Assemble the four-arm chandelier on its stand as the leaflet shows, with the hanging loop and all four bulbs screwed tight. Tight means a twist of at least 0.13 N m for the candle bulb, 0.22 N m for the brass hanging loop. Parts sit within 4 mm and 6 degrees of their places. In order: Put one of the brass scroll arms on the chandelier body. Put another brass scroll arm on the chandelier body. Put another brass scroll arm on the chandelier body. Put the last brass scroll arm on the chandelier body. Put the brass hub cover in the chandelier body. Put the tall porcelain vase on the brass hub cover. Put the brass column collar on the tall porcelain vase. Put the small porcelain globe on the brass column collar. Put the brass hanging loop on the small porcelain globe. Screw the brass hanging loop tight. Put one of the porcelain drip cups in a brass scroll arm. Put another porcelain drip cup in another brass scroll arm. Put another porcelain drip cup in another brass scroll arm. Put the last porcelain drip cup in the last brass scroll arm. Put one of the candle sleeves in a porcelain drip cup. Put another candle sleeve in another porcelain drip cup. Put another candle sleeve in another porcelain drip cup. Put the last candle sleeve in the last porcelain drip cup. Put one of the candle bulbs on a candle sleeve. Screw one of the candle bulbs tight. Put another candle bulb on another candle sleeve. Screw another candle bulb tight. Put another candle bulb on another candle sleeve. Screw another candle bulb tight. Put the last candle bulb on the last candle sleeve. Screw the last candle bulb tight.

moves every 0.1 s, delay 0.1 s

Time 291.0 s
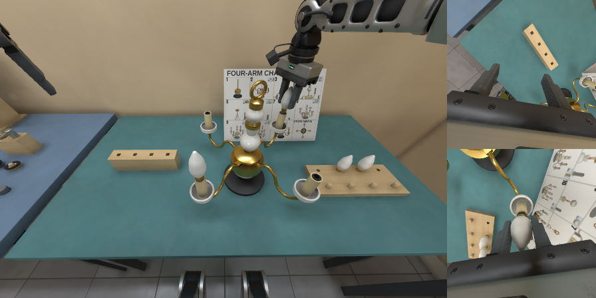C546 R550563361501600501462500593033e581502297 L411532311492597521577493564076e374512251 E500546

R500501501500557500500
R500501501500556500500
R500501500501552500500
R500500500501533500500
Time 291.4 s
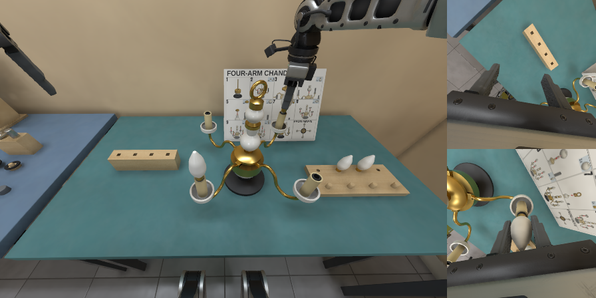C546 R550563362501600500546500589033e579500296 L411532311492597521577493564076e374512251 E500546

hold
hold
hold
R500501500500496500514
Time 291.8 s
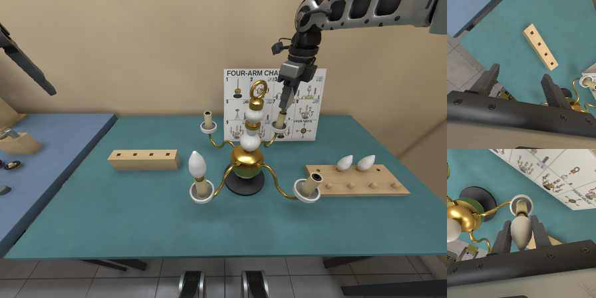C546 R550563361501600500570500572033e579499296 L411532311492597521577493564076e374512251 E500546

R500501500500488500512
R500500501500470500500
R500499500500453500500
R500500500500446500500
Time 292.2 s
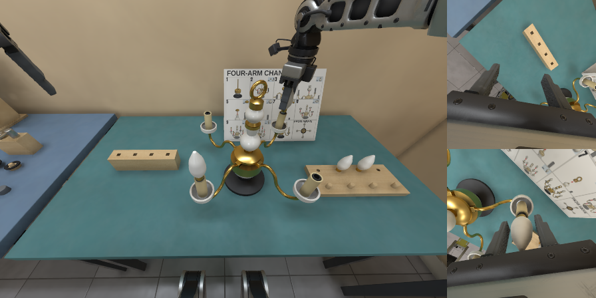C546 R550563361501600500551500586045e579500296 L411532311492597521577493564076e374512251 E500546

R500500500500445500500
R500500500500445500500
R500500500501445500500
R500501500500445500500
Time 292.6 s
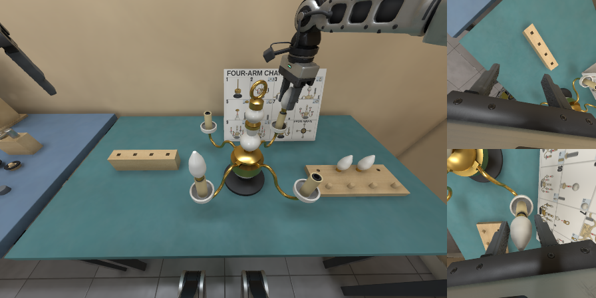C546 R550563361501600500471500596045e581503297 L411532311492597521577493564076e374512251 E500546

R501500500500445500500
R500500500500445500500
R500500500500445499500
R500500500500445500500e502502500
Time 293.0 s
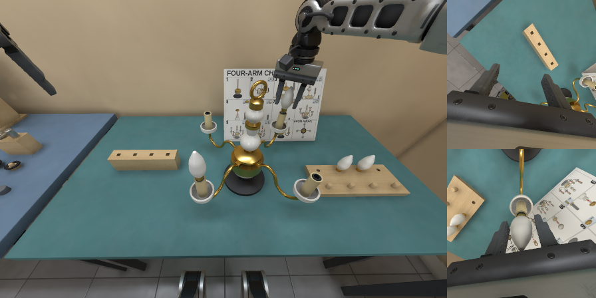C546 R550563361500600500409500542045e583506297 L411532311492597521577493564076e374512251 E500546

R500500500500444500500
R500500500500444500500
R500501500500445500500
R501500500500445500500
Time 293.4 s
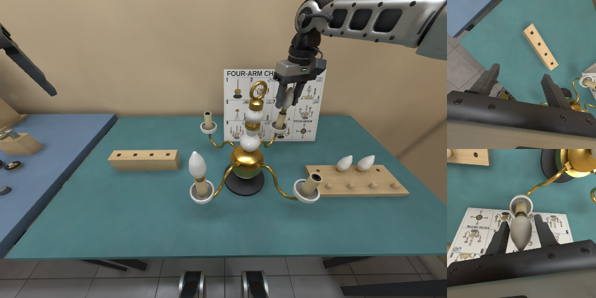C546 R550563361500600501409500459045e584508298 L411533311492597521577493564076e374512251 E500546

R501500500500445500500
R500500500500445500500
R500500500500449500460
R500500500500470500460e499499500
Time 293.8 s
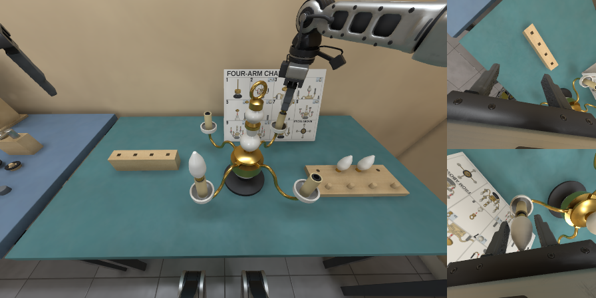C546 R550563361500600501470501405045e585510298 L411533311492597521577493564076e374512251 E500546

R500500500500497500466
R500500500500525500500
R500500500500547500500
R500500500500556500500
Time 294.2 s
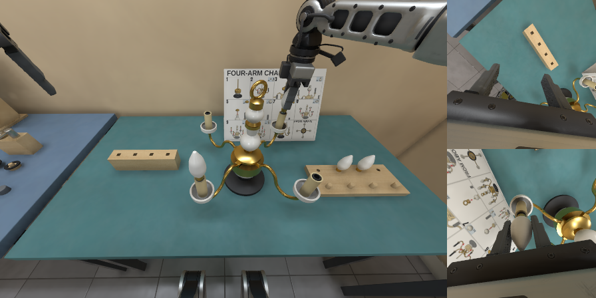C546 R550563361500600500479500402033e585509298 L411532311492598521577493564076e374512251 E500546

R500500500500557500500
R500500500500557500500
R500500500500557500500e497493499
R499500500500557500500
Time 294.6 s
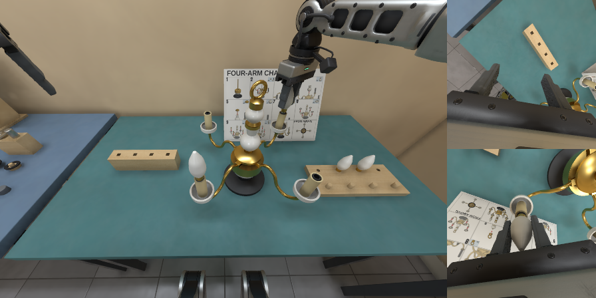C546 R550563361500600501412500453033e585508298 L411532311492597521577493564076e374512251 E500546

R499500500500558500500
R500500500500558500500
R500500500500557500500
R500500500500557500500
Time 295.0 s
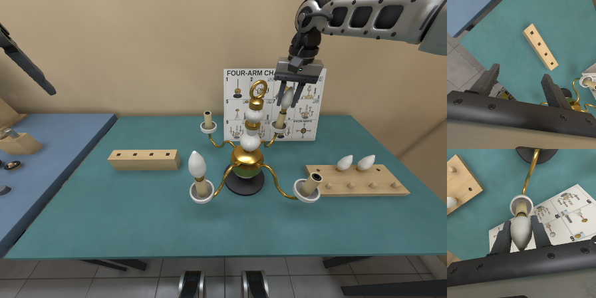C546 R550563361501600500407500538033e583505297 L411532311491597521577493564076e374512251 E500546

R499500500501557500500e496492499
R499500500501557500500
R499500501500557500500
R499500501500557501500
